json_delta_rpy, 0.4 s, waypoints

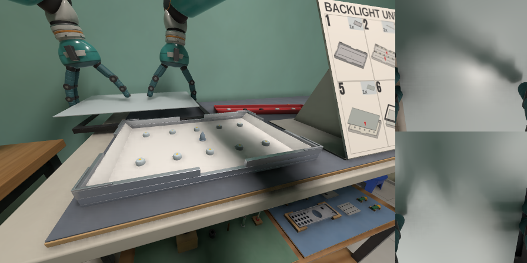R 664 -55 894, -1 13 -99, 1 -99 -13, 126, tips 0 -75 146, 12 74 146, -12 74 146. L 662 166 893, 1 -15 -99, 2 -99 15, 126, tips 0 75 145, 12 -74 146, -12 -75 147. Base. Head -14 26. Camera 190 -23 977, 87 -22 -44, -25 -97 0

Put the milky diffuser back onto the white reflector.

{"right": {"position": {"x": -48.6, "y": -28.9, "z": 0.0}, "rotation": {"roll": -0.3, "pitch": -0.1, "yaw": 0.0}, "grip": 0.93, "thumb": {"thumb_x": 0.0, "thumb_y": 0.7, "thumb_z": -0.4}, "index": {"index_x": 0.0, "index_y": -5.0, "index_z": 3.0}, "middle": {"middle_x": 0.0, "middle_y": -4.1, "middle_z": 1.2}}, "left": {"position": {"x": -48.6, "y": -28.9, "z": 0.0}, "rotation": {"roll": -0.3, "pitch": 0.0, "yaw": -0.1}, "grip": 0.93, "thumb": {"thumb_x": 0.0, "thumb_y": -0.2, "thumb_z": 0.9}, "index": {"index_x": 0.0, "index_y": 4.5, "index_z": 1.7}, "middle": {"middle_x": 0.0, "middle_y": 7.3, "middle_z": 2.1}}, "base": {"forward": -0.1, "left": -0.2, "turn_left": 0.0}, "head": {"pan": 0.3, "tilt": -0.1}}
